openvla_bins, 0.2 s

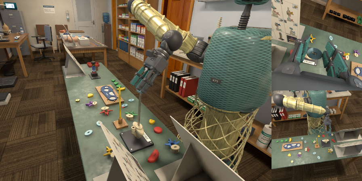R 15 -23 662, -59 80 6, -46 -40 79, 46. Base. Camera 1316, 3 -90 -44

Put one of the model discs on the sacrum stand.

128 134 131 128 128 128 82 128 128 128
